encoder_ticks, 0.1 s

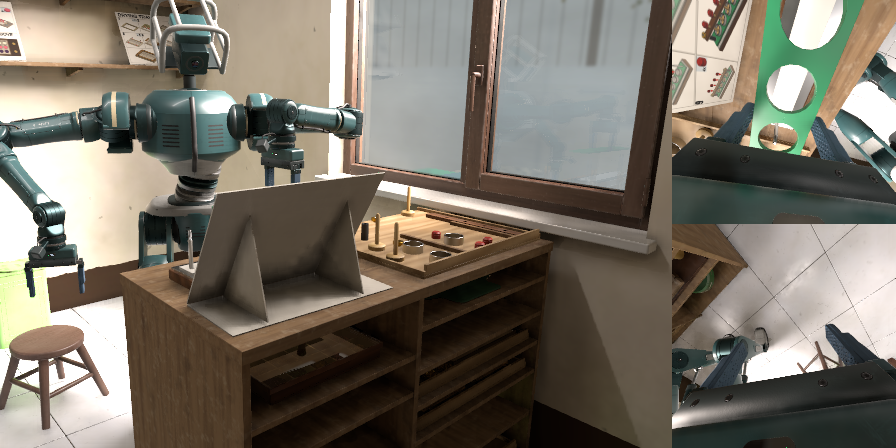R joints 50 83 -94 117 -118 55 -136, 281 -380 684, 0 0 -100, 0 -100 0, 110. L joints 93 43 -83 97 -87 98 -4, 478 196 959, -1 0 -100, -85 -52 1, 80. Torso joints 334. Base. Camera 1867 -84 1244, -93 28 -25, 29 96 2
2622,2989,978,3382,705,2675,497,110,3104,2537,1098,3154,1063,3166,2001,80,334,0,0,2048

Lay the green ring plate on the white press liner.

2619,2984,975,3376,702,2670,499,110,3101,2448,1092,3086,1050,3154,1992,73,338,0,0,2048
